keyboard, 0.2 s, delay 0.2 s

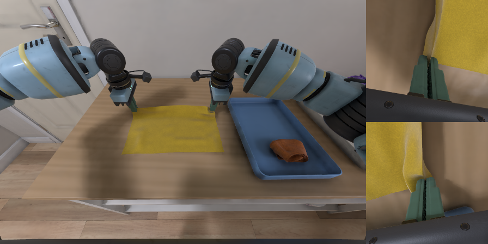R 123 338 380, 0 99 13, 1 -13 99, 2. L -199 336 371, 0 99 12, 0 12 -99, 3. Base. Head 0 49. Camera 1144, 0 75 66, 100 0 0

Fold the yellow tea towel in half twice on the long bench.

R> r8 s14 i2 x2 L> d1 r8 s14 i2 x2
